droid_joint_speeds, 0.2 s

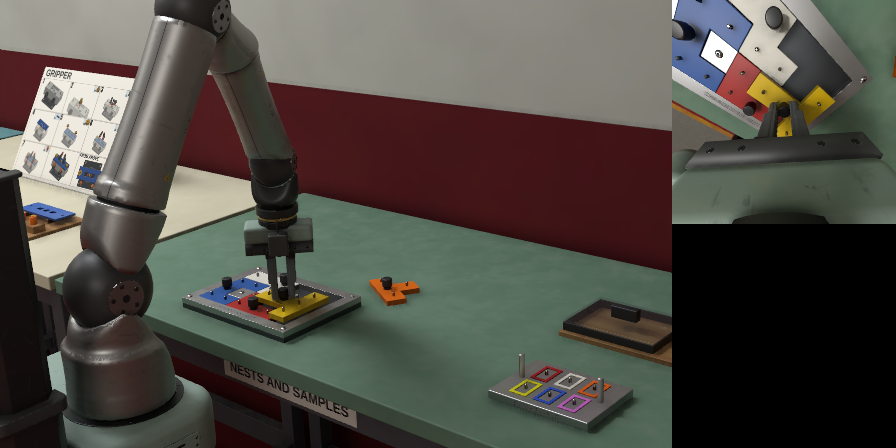R joints 10 22 26 125 -16 36 -16, 432 93 49, 0 0 -100, 71 -71 0, 17. Torso joints 505. Camera -665 -1121 695, 68 67 -31, 69 -72 -6

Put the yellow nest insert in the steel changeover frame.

[-0.02, 0.05, -0.03, 0.01, -0.04, -0.05, 0.03, 1.00, 0.000]
